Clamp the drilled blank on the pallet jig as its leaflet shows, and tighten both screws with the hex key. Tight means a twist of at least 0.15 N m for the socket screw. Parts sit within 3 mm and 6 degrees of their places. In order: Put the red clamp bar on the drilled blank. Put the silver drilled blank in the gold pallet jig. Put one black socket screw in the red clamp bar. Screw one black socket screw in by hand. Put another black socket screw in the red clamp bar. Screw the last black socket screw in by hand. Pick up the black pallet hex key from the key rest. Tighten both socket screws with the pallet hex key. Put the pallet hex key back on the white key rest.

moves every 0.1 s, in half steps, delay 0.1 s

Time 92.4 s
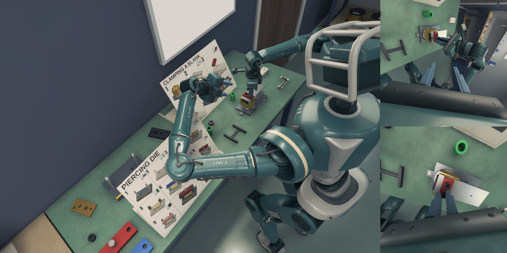C551 R552722473501600500531500595012e625662488 L522678440568557547547418533040e474667343

R500500500502616501500e501486498
R500500500500618500500
R500500500500618500500
R498500499502616501500
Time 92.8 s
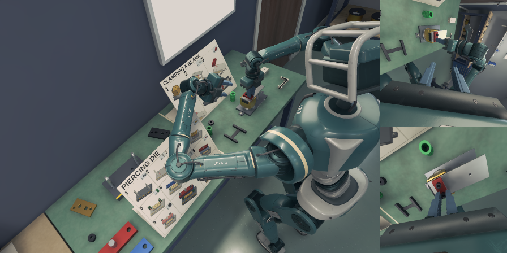C551 R552722474500600500592500540012e625660487 L522678440568557547547418533040e474667343

R498500499502616501500
R498500499502616501500
R498500499500616500500
R498500499502616501500e501484498
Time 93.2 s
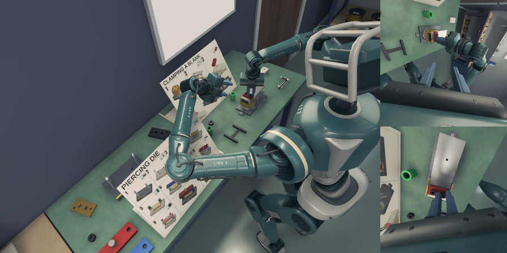C551 R552722474501600500591500459012e625659487 L522678440568557547547418533040e474667343

R498500499502616501500
R498500499502616501500
R498500499501616502500
R498500499501616502500
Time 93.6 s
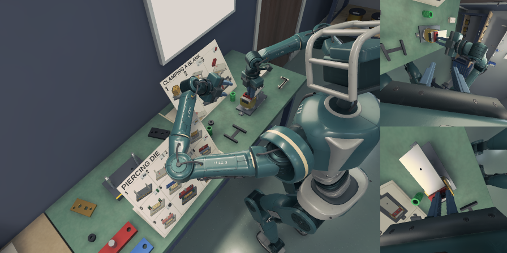C551 R552722473501600500531500405012e625656487 L522678440568557547547418533040e474667343

R498500499502616501500
R498500499500618500500e497486497
R498500499500616500500
R498500499502616501500
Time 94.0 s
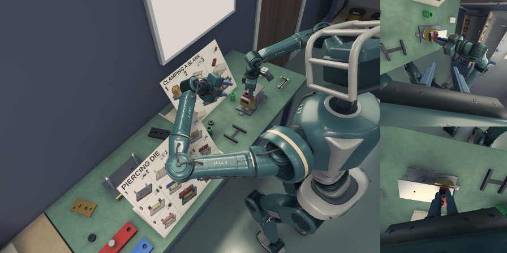C551 R552722473500600500449500414012e625654486 L522677440568557547547418533040e474667343

R500500500502616501500
R500500500502616501500
R500500500500600500500e497484495
R500500500500556500500
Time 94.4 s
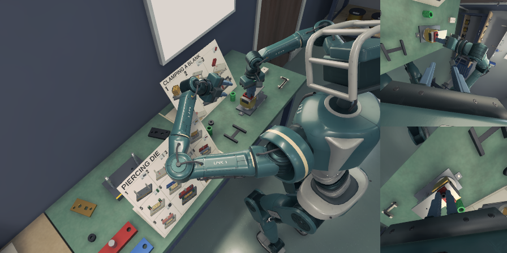C551 R552722473500600500401500486012e624651486 L522678440568557547547418533040e474667343

R500500500500518500500
hold
hold
R500500500500500500505
hold
